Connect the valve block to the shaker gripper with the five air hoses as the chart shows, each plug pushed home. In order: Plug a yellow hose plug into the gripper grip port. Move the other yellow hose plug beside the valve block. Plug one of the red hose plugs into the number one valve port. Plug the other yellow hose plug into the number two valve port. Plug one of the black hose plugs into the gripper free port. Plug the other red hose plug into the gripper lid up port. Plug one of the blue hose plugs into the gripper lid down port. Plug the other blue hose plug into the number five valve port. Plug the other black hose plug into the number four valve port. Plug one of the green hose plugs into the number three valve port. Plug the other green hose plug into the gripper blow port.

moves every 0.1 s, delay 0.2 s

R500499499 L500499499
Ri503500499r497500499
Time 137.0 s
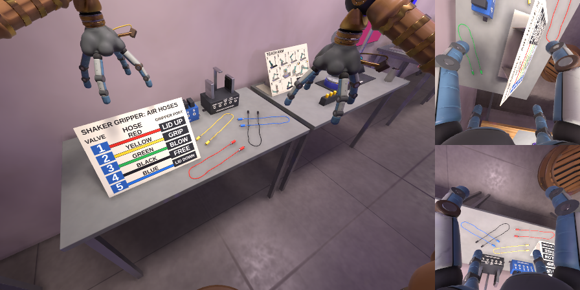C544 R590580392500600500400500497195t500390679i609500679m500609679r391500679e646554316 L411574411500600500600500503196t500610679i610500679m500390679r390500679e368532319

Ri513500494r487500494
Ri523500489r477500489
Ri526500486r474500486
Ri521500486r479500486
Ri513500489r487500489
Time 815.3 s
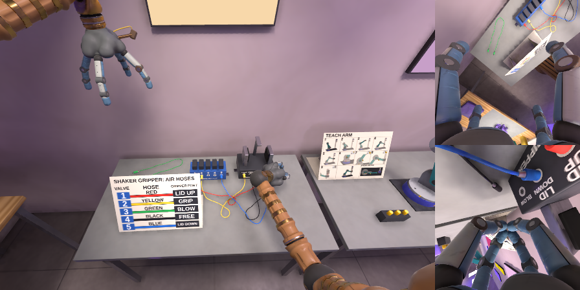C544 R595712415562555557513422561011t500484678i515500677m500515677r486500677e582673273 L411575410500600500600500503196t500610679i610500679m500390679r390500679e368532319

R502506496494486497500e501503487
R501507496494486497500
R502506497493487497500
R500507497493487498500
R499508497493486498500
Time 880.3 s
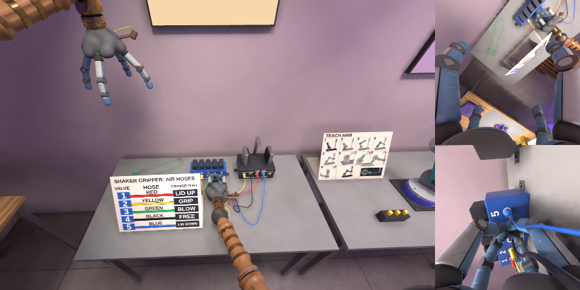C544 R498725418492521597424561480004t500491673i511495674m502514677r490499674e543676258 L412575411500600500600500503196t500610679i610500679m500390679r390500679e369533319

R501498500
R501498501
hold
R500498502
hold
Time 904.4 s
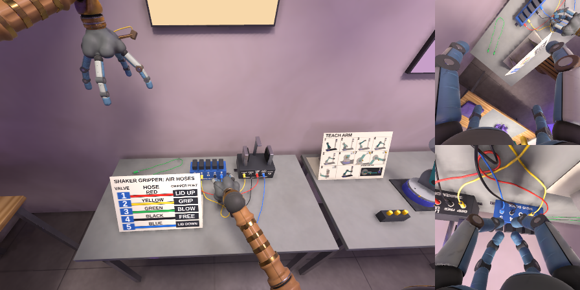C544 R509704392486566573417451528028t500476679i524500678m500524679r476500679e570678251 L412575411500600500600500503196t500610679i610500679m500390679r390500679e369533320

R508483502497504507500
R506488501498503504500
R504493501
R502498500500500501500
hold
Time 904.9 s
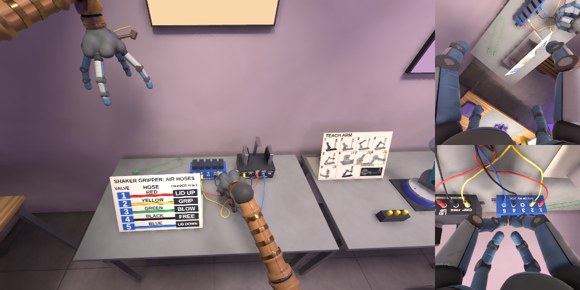C544 R513695393482568571427443537028t500476679i524500678m500524679r476500679e566678252 L411575411500600500600500503196t500610679i610500679m500390679r390500679e369533319

hold
hold
hold
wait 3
R502491501498502500500
R503481503496505501500
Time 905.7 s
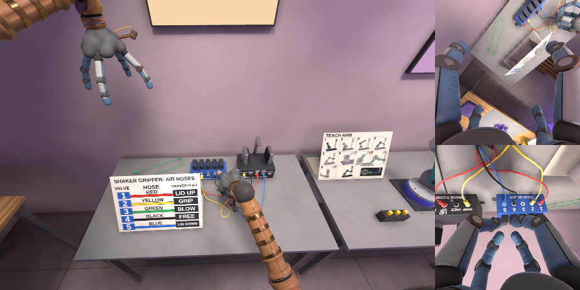C544 R513695393481568571427442536028t500476679i524500678m500524679r476500679e566678252 L411575411500600500600500503196t500610679i610500679m500390679r390500679e369533319

R503471505493507501500
R504464508492509501500
R505461510491510502500
R505462511491510502500
R505461511491510501500e435475537
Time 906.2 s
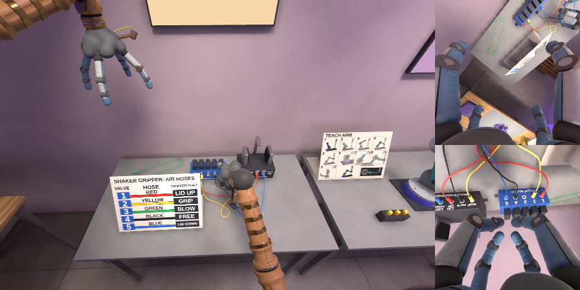C544 R514684396487574566432445548028t500476679i524500678m500524679r476500679e548677258 L411575411500600500600500503196t500610679i610500679m500390679r390500679e369533320

R505460510491510501500
R505465507492509501500
R505473505494507501500
R504484502496504500500
hold
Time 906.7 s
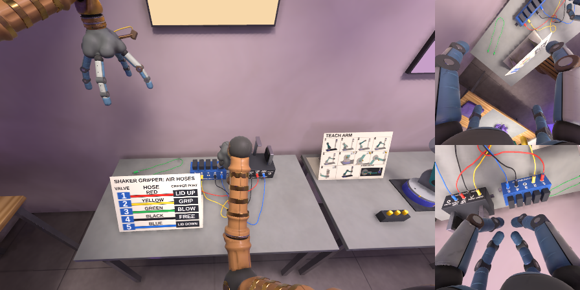C544 R517664401494584554444452568028t500476679i524500678m500524679r476500679e518665276 L412575411500600500600500503196t500610679i610500679m500390679r390500679e369532319

hold
R501499499
hold
hold
R502500500
R504499501500501501500e494496502
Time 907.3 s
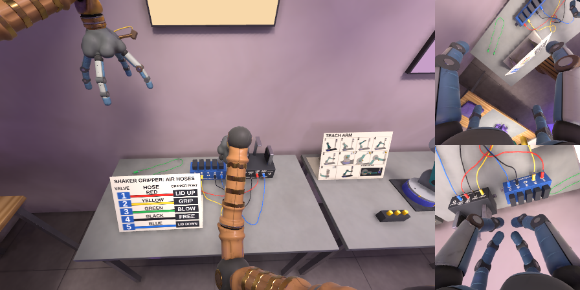C544 R517660402496586551446455571028t500476679i524500678m500524679r476500679e514661281 L412575410500600500600500503196t500610679i610500679m500390679r390500679e369532319

R506498502500503501500
R507498503500504500500
R510498505500504500500e492493507
R512497507500505501500
R514497507500506501500e489490510
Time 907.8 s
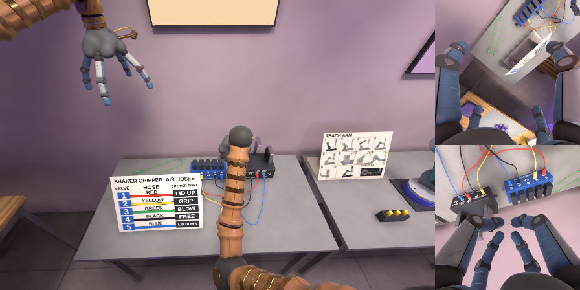C544 R520660403498586551450454574028t500476679i524500678m500524679r476500679e511659282 L412575410500600500600500503196t500610679i610500679m500390679r390500679e369533319

R517497508499507500500
R517497508499508501500e487486512
R519497508499509501500e485484512
R519498508499509501500e485484513
R521499508498510500500e486483514
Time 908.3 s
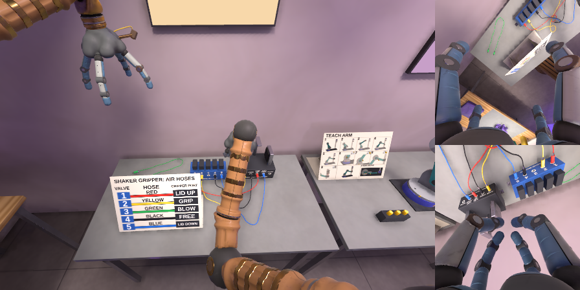C544 R527659408502586550460455579028t500476679i524500678m500524679r476500679e507654286 L412575410500600500600500503196t500610679i610500679m500390679r390500679e369532319

R521499507498510500500e485480515
R521499506498510501500e485479516
R520501505497510501500e485477517
R520502504496510501500e485475518
R519502503496510501500e485474518
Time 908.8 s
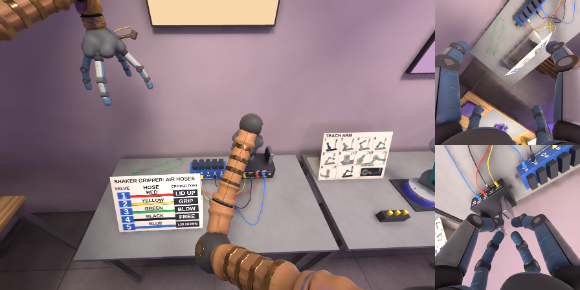C544 R538659412509588546476457587028t500476679i524500678m500524679r476500679e499645293 L412575410500600500600500503196t500610679i610500679m500390679r390500679e369532319

R517503501496510502500e486473518
R514504500495510502500e487471518
R513504499494509501500e488469518
R510504498494508501500e489468518
R508504498494507502500e490468517
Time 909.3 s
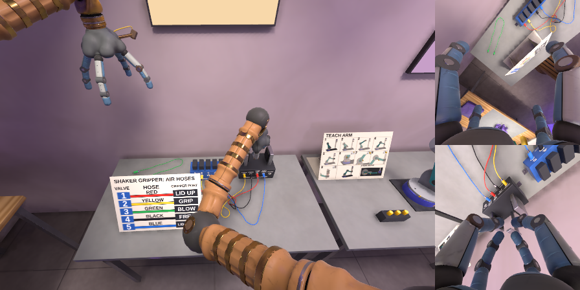C544 R548661414513592536494464593028t500476679i524500678m500524679r476500679e491630302 L412575410500600500600500503196t500610679i610500679m500390679r390500679e369532319

R505504498494506502500e491467518
R502504498494506502500e492466517
R499503497493505502500e493465516
R497502497493503502500e495465515
R494501497494502502500e496466514
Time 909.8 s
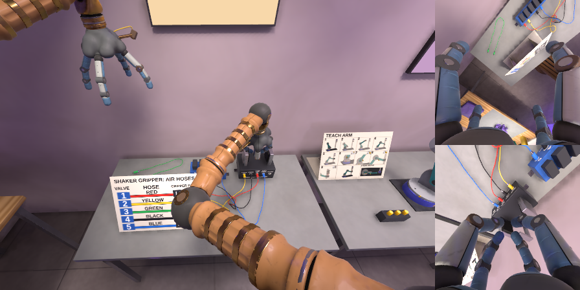C544 R551664413513596523508476597028t500476679i524500678m500524679r476500679e484612311 L412575410500600500600500503196t500610679i610500679m500390679r390500679e369532319

R492499498494502502500e497466513
R490498498494501502500e499466513
R489497499495500502500e500466512
R487495500496500502500e501468511
R486494501496499502500e502469510
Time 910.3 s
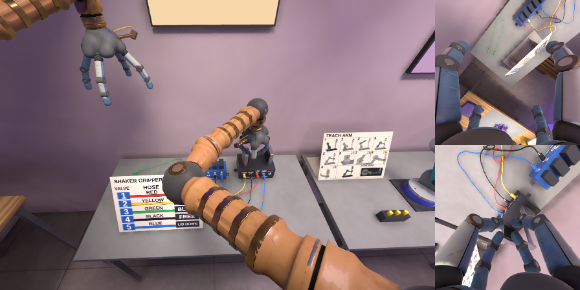C544 R547666412510599511512488599028t500476679i524500678m500524679r476500679e481593317 L412575410500600500600500503196t500610679i610500679m500390679r390500679e369532319

R486493501496498502500e503470509
R485491501497498502500e504472509
R485490502497498502500e505475508
R486490502498497502500e506475509
R487490502498497502500e506476508
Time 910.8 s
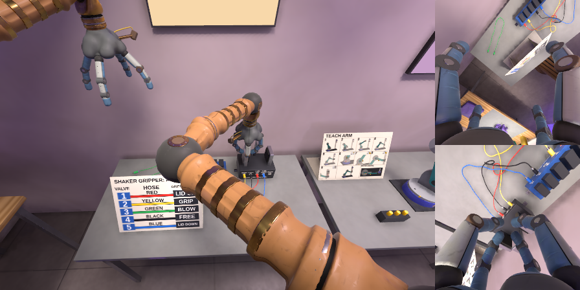C544 R538663412506600504510496599028t500476679i524500678m500524679r476500679e481576321 L412575410500600500600500503196t500610679i610500679m500390679r390500679e369533319

R487489503499498502500e506479506
R488488503499498501500e506482506
R488490502499497501500e506484505
R490490502500497502500e506486505
R492491502500498502500e506490505
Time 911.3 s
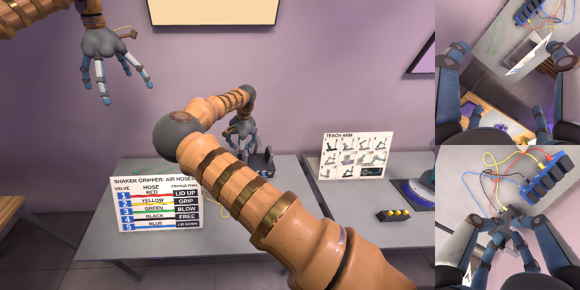C544 R530658414502600500506500600028t500476679i524500678m500524679r476500679e482562323 L412575410500600500600500503196t500610679i610500679m500390679r390500679e369532319

R493492502500498501500e506491505
R494494501
R496495500500499500500e505497505
R498495500
hold
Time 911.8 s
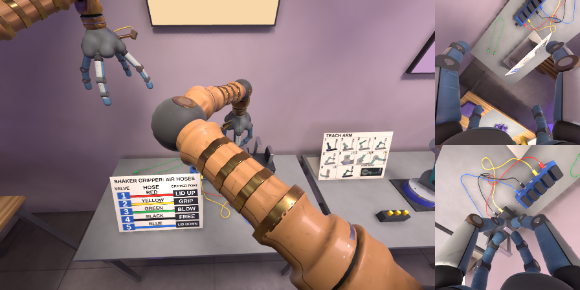C544 R525653416500600500501500600028t500476679i524500678m500524679r476500679e483554323 L412575410500600500600500503196t500610679i610500679m500390679r390500679e369532319

hold
hold
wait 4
B500501501
B502505503
R501499498 B504512507
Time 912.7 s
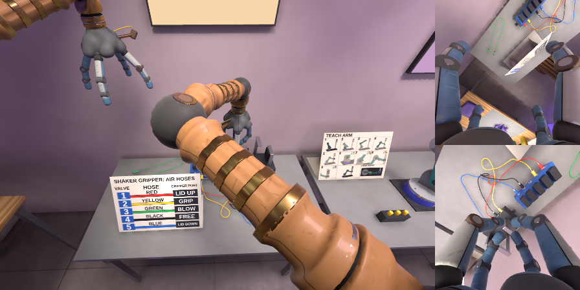C544 R524652417501600500501500600028t500476679i524500678m500524679r476500679e484552323 L412575410500600500600500503196t500610679i610500679m500390679r390500679e369532319

B506520512
B508528517
B510535521
B511540524
B512545527
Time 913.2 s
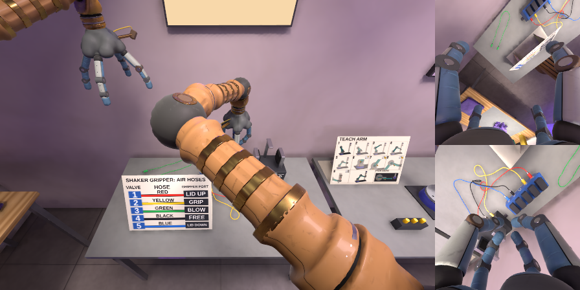C544 R523652417500600500501500600028t500476679i524500678m500524679r476500679e485552323 L411574410500600500600500503196t500610679i610500679m500390679r390500679e370532319

B513548530
B514551532
B514552532
B515553532
B514552532
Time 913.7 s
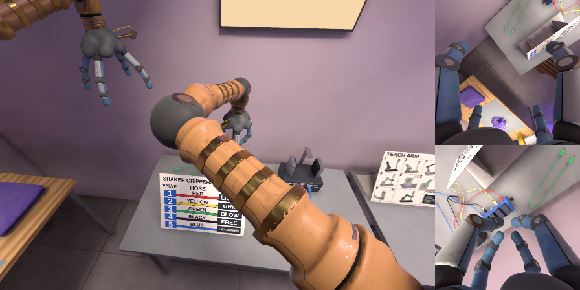C544 R524652416500600500501500600028t500476679i524500678m500524679r476500679e487552322 L411575410500600500600500503196t500610679i610500679m500390679r390500679e373532319

B514550531
B513547529
B512543527
B510537523
B509531519
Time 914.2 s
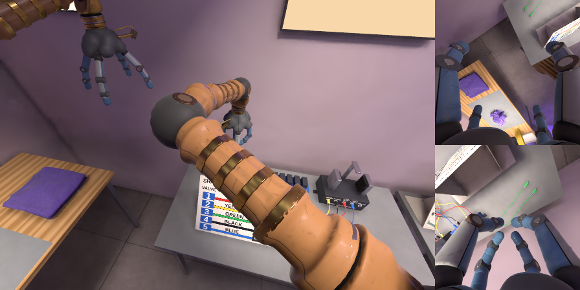C544 R525652416501600500501500600028t500476679i524500678m500524679r476500679e488552322 L412575410500600500600500503196t500610679i610500679m500390679r390500679e373532319

B507524515
B505517511
B503509506
hold
hold
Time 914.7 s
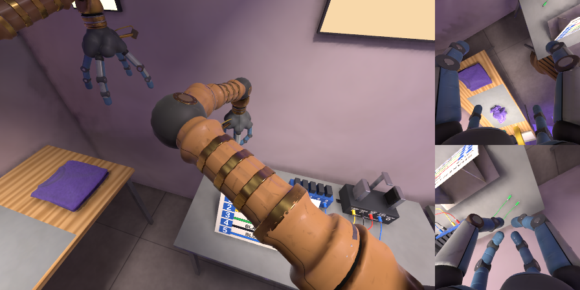C544 R525652416501600500501500600028t500476679i524500678m500524679r476500679e486552323 L413575410500600500600500503196t500610679i610500679m500390679r390500679e371532319

Ri500500501
Rt500489504i515500506m500510504r485500505
Rt500463508i548500509m500537508r452500509
Rt500441507i590500496m500565505r406500495
Rt500440499i594500480m500571496r408500482
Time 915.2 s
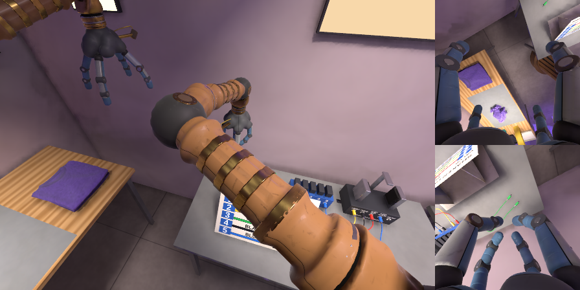C544 R524652416500600500501500600056t500461684i542500685m500537683r458500685e483552323 L412575410500600500600500503196t500610679i610500679m500390679r390500679e369532319

Rt500451492m500551492r428500470
Rt500472492
Ri519500487r485500489
Ri513500490r494500495
hold
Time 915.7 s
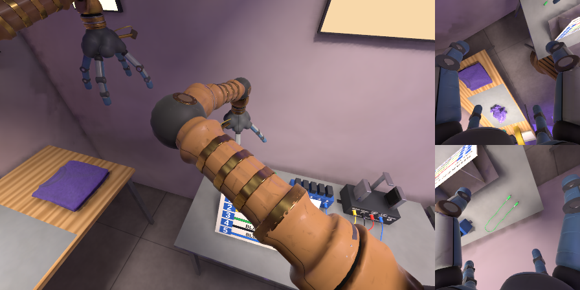C544 R524652416501600500501500600195t500392680i635500666m500608680r358500661e484552323 L412575410500600500600500503196t500610679i610500679m500390679r390500679e369532319

hold
R500508498t500509500m500495500
R501518498500499500500t500513500m500489500
R502529500t500512500m500489500
R502536501500499500500t500508500m500490499e507525509
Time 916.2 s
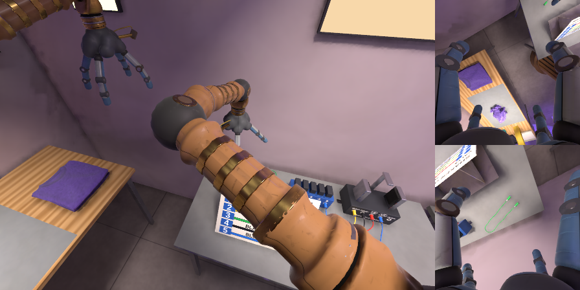C544 R524655416501600500501500600191t500396679i642500661m500606679r354500657e484553323 L412575410500600500600500503196t500610679i610500679m500390679r390500679e369532319

R501539500500498500500t500505500m500490499
R500538500501498501500t500504500m500489500e507524508
R500538499501498501500t500505500m500488500
R501539498t500507500m500488500e509525507
R501540498501499500500t500508500m500488500
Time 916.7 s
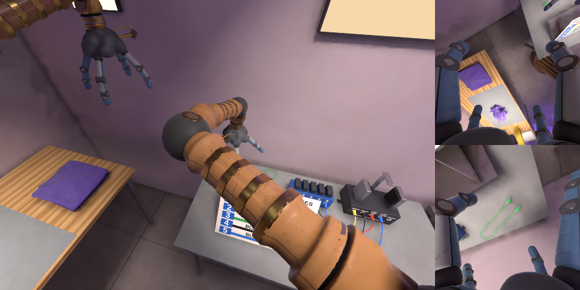C544 R524675417500600500498500600160t500408679i642500661m500588679r354500657e486565326 L412575410500600500600500503196t500610679i610500679m500390679r390500679e369532318

R500540498501498500500t500508500m500488500
R501540497t500508500m500488500e511529507
R501539498501498501500t500508500m500488500
R499539499t500508500m500488500
R498538501501499500500t500508500m500488500e516529506
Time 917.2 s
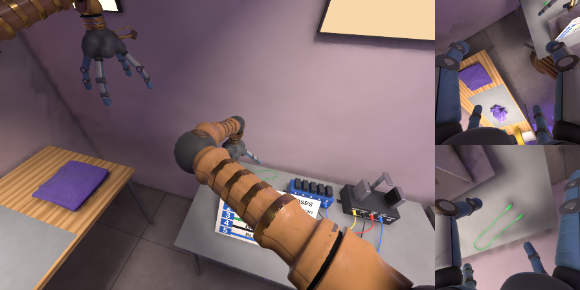C544 R524700417500600500494500600126t500422679i642500661m500567679r354500657e491582329 L412575410500600500600500503196t500610679i610500679m500390679r390500679e369532319

R499531500501499500500t500509500m500488500
R501521499501499501500t500511500m500488500
R501511499t500512500m500488498
Rt500512500m500488493
Rt500513500m500489490
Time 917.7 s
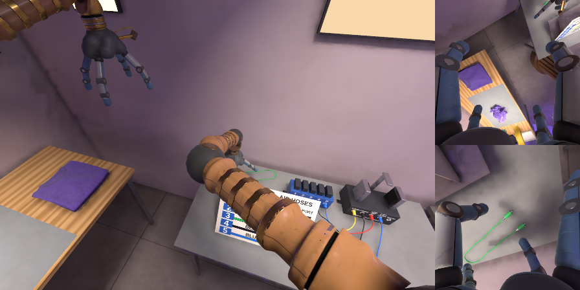C544 R523716417500600500492500600096t500436679i642500661m500551679r354500657e495592330 L412575410500600500600500503196t500610679i610500679m500390679r390500679e369533318

R501498499500500500500t500513499m500489486
Rt500513494m500488491
Rt500512489m500488495
Rt500510488m500489499
Rt500511490m500494499
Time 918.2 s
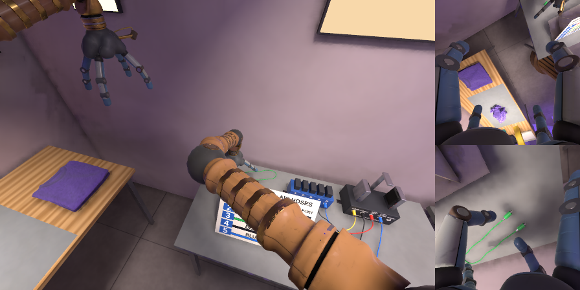C544 R523716417500600500492500600055t500457675i642500661m500532664r354500657e495593330 L412575410500600500600500503196t500610679i610500679m500390679r390500679e369533319

Rt500510494m500495499
R500498499
Rt500505499m500498500
Rt500504500
Rt500504500
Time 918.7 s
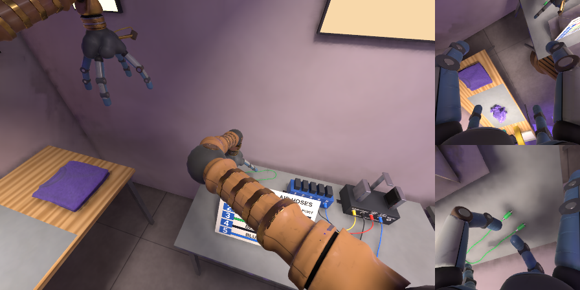C544 R522716417500600500492500600030t500473663i642500661m500522663r354500657e495593330 L412575410500600500600500503196t500610679i610500679m500390679r390500679e369533319

Rt500501500m500499500
R501501499t500504497i502500498m500493495r502500502
R501505499t500501500i504500496m500498499r501500500
R501509499t500505498i502500498m500494496r502500502
R501513500t500507496i499500501m500491494r506500505
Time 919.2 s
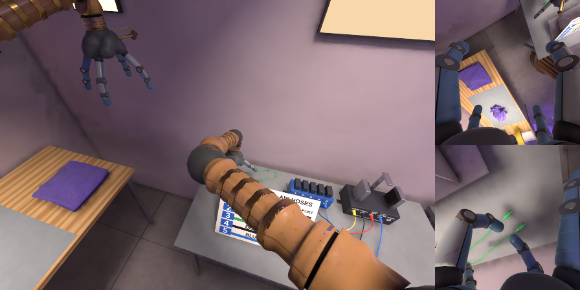C544 R522717417500600500492500600021t500478661i641500662m500518661r354500658e495593330 L412575410500600500600500503196t500610679i610500679m500390679r390500679e369533319

R503516500t500500501i503500497m500504502r496500496
R503517499t500497503i505500496m500507505r496500496
R502516499e513513505
R501516498501499500500
R501515499i505500496
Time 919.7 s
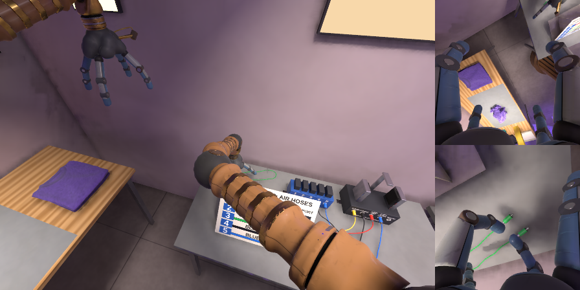C544 R523725418500600500492500600021t500479662i640500663m500520662r355500658e499599331 L412575410500600500600500503196t500610679i610500679m500390679r390500679e369533318

R501516499m500501500
R502515498
R502511498
R502506499
hold
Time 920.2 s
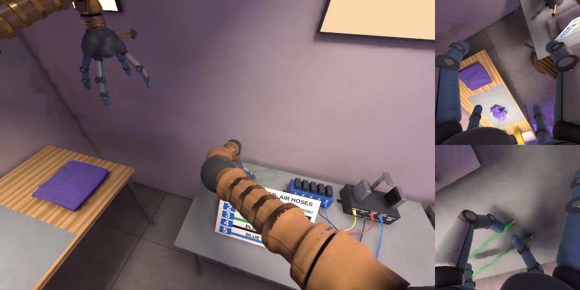C544 R523734418500600500492500600024t500479663i646500658m500522663r354500658e503605331 L412575410500600500600500503196t500610679i610500679m500390679r390500679e369532319

hold
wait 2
R501500499
R501502499
R502503499
R502504498
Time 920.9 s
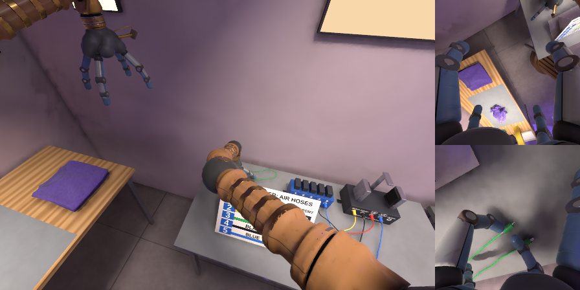C544 R523735418500600500492500600024t500479663i646500658m500522663r354500658e505607331 L412575410500600500600500503196t500610679i610500679m500390679r390500679e369532319

R501504498
R500503498
R500502499
R501502499
R502502498
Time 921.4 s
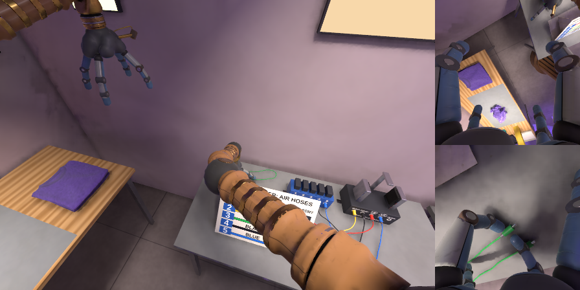C544 R523738418500600500492500600024t500479663i646500658m500522663r354500658e506609331 L412575410500600500600500503196t500610679i610500679m500390679r390500679e369532319

R502502498
R501502498
R501499498
hold
R500499499
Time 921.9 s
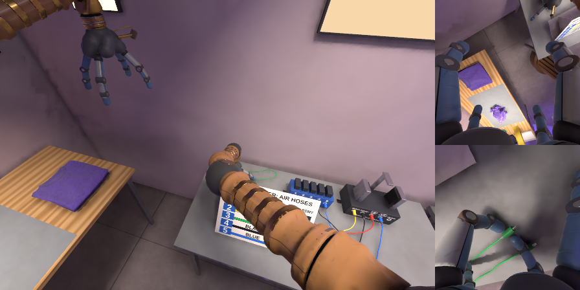C544 R523739418500600500492500600023t500479662i646500658m500522662r354500658e507610331 L412575410500600500600500503196t500610679i610500679m500390679r390500679e369532319

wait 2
Rt500499501
Rt500500501
Rt500504500m500496500
Rt500505500
Rt500505500m500495500
Rt500505500m500495500
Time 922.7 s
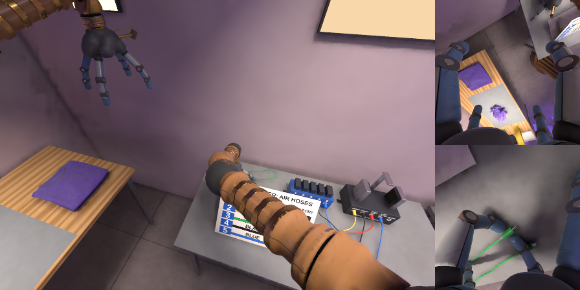C544 R523739418500600500492500600022t500480663i646500658m500521663r354500658e507610331 L412575410500600500600500503196t500610679i610500679m500390679r390500679e369532319

Rt500505500m500495500
Rt500500501m499500500
Rt500501498i498500502m500497497r502500502
Rt500502497i494500505m500495496r507500506
Ri493500506r508500506
